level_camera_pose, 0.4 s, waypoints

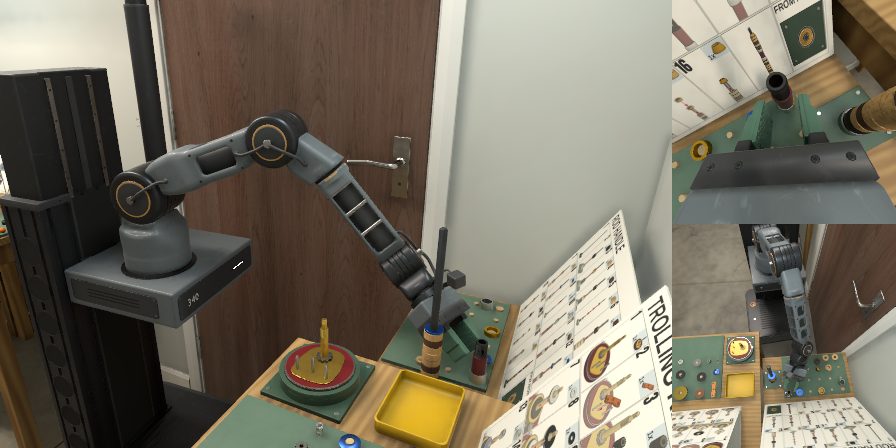R 236 514 709, 56 56 -61, -74 0 -67, 35. Base. Camera 567, 0 37 93, 100 -1 0
R559628427556556439426500433035 B500500500

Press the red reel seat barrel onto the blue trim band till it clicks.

R564632422555556438425500434035
